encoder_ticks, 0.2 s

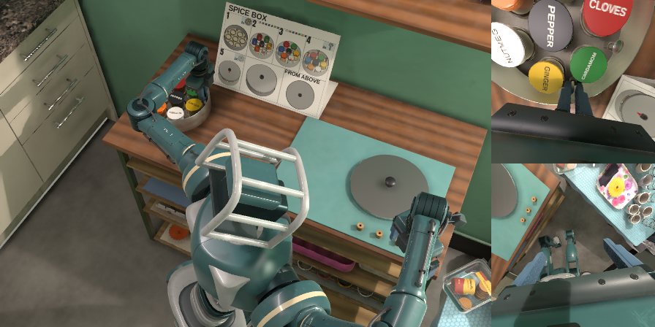R joints -14 139 43 106 141 -92 43, 351 -225 1132, 0 0 -100, 0 -100 0, 110. L joints 94 112 -94 80 -91 88 -88, 197 700 857, 0 0 -100, 82 57 0, 9. Torso joints 305. Base. Camera -203 -618 2348, 22 54 -81, 90 -43 -4
1889,3634,2538,3260,3654,1002,2539,110,3113,3323,974,2958,1013,3055,1051,9,305,0,0,2048

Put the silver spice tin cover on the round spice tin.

1889,3634,2538,3260,3654,1002,2539,110,3108,3322,1001,2955,1011,3078,1048,10,305,0,0,2048
